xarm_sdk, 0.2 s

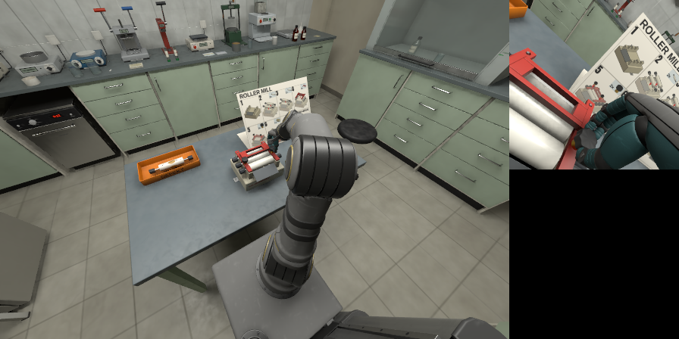R 447 -216 141, -1 1 -100, 98 -17 -1, 20, tips 11 23 104, 18 57 105, 4 56 105. Base. Head -29 50. Camera 7 121 642, 56 -32 -76, -49 -87 0
arm.set_servo_cartesian([446.6, -216.4, 140.8, -179.2, -0.3, 80.0])
arm.set_gripper_position(216)
arm.move_thumb(11.4, 23.4, 103.8)
arm.move_index(18.1, 57.0, 105.3)
arm.move_middle(3.8, 55.9, 104.5)
base.move(0.0, 0.0, 0.0)
head.move(-29.3, 49.8)

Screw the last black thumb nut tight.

arm.set_servo_cartesian([447.7, -215.7, 140.7, -179.7, -0.2, 57.0])
arm.set_gripper_position(63)
arm.move_thumb(14.2, 34.8, 101.0)
arm.move_index(17.4, 48.2, 103.1)
arm.move_middle(3.9, 54.2, 104.3)
head.move(-29.2, 49.7)
